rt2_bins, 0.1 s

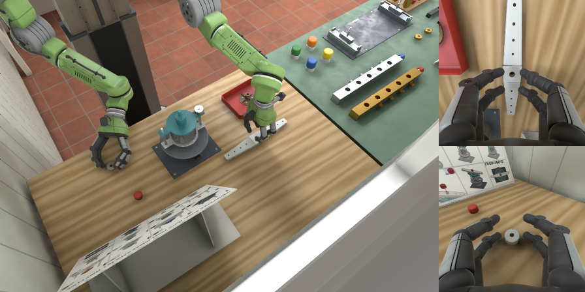R 435 -244 31, 71 -60 -38, -64 -77 0, 39, tips 19 -27 146, 18 27 147, -18 28 146, -18 -28 147. L 623 216 52, 0 0 -100, 100 0 0, 26, tips 18 21 147, 18 -21 147, -18 -21 147, -18 20 147. Base. Camera 1019 -218 901, -43 30 -85, 58 82 0

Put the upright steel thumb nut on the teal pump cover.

0 129 127 128 137 139 128 176 128 128 128 128 128 128 128 128 128 128 128 128 128 128 128 128 128 128 203 128 128 128 128 128 128 128 128 128 128 128 128 128 128 128
